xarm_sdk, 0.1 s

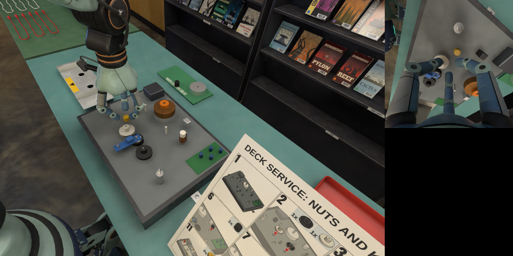R 295 106 905, -2 1 -100, 100 -7 -2, 28, tips 0 -22 147, 19 11 146, -19 11 146. Base. Camera 138 -286 1295, 49 45 -75, 72 -69 6
arm.set_servo_cartesian([295.3, 105.7, 905.4, -178.7, -0.5, 86.1])
arm.set_gripper_position(166)
arm.move_thumb(0.0, -22.3, 146.7)
arm.move_index(18.6, 11.1, 146.3)
arm.move_middle(-18.8, 10.9, 146.1)
base.move(0.0, 0.0, 0.0)

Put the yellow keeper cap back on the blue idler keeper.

arm.set_servo_cartesian([302.7, 122.6, 901.0, -179.2, -0.6, 86.2])
arm.set_gripper_position(162)
arm.move_thumb(0.0, -21.3, 146.7)
arm.move_index(18.5, 10.1, 146.3)
arm.move_middle(-18.8, 10.7, 145.9)
base.move(-0.1, -0.1, 0.0)
